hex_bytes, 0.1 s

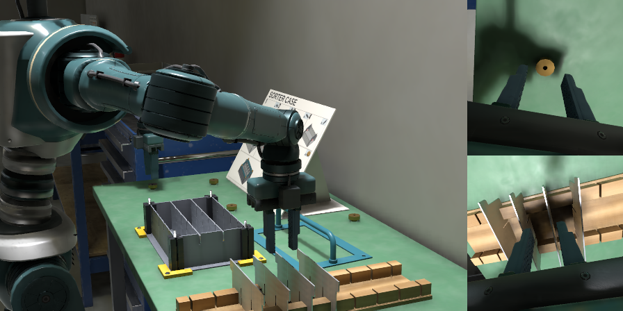R 74 419 1095, 0 100 0, 94 0 33, 32. L -249 480 1853, 0 100 0, 41 0 -91, 46. Base. Camera 529, -1 23 97, 100 3 0

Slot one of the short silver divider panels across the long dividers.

7818187F6800800800B6680080080080080080095C800800800
